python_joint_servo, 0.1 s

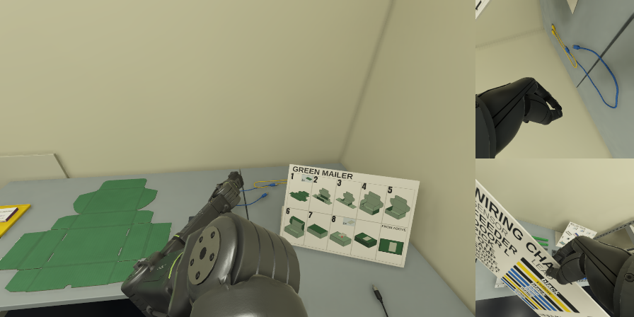R joints 6 126 -26 42 137 -81 -20, 287 -736 1398, -16 12 -98, 83 -52 -20, 0, tips 13 33 104, 18 43 105, 5 43 104, -10 42 102, -22 40 91. L joints -39 15 64 101 -3 -36 -23, 65 729 1007, -44 77 -47, -86 -50 -1, 0, tips 12 -35 104, 15 -43 105, 6 -36 57, -8 -34 51, -18 -33 46. Torso joints 873. Base. Head 86 34. Camera 57 72 1563, 6 83 -56, 100 -7 0
right.servo_j([0.101, 2.204, -0.458, 0.740, 2.394, -1.406, -0.357])
right.gripper.move(0.000)
right.move_thumb(0.013, 0.033, 0.104)
right.move_index(0.018, 0.043, 0.105)
right.move_middle(0.005, 0.043, 0.104)
right.move_ring(-0.010, 0.042, 0.102)
right.move_little(-0.022, 0.040, 0.091)
left.servo_j([-0.683, 0.264, 1.120, 1.763, -0.049, -0.627, -0.408])
left.gripper.move(0.000)
left.move_thumb(0.012, -0.035, 0.104)
left.move_index(0.015, -0.043, 0.105)
left.move_middle(0.006, -0.036, 0.057)
left.move_ring(-0.008, -0.034, 0.051)
left.move_little(-0.018, -0.033, 0.046)
torso.move(0.873)
base.move(0.000, 0.000, 0.000)
head.move(1.499, 0.601)

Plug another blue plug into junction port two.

right.servo_j([0.105, 2.208, -0.460, 0.744, 2.394, -1.406, -0.355])
right.move_thumb(0.016, 0.063, 0.087)
right.move_index(0.016, 0.022, 0.093)
right.move_middle(0.004, 0.038, 0.101)
right.move_ring(-0.010, 0.039, 0.101)
right.move_little(-0.023, 0.040, 0.091)
left.servo_j([-0.684, 0.266, 1.120, 1.759, -0.047, -0.625, -0.408])
left.move_thumb(0.013, -0.040, 0.102)
left.move_index(0.015, -0.038, 0.104)
left.move_ring(-0.009, -0.034, 0.052)
base.move(-0.002, 0.045, 0.047)
head.move(1.497, 0.601)
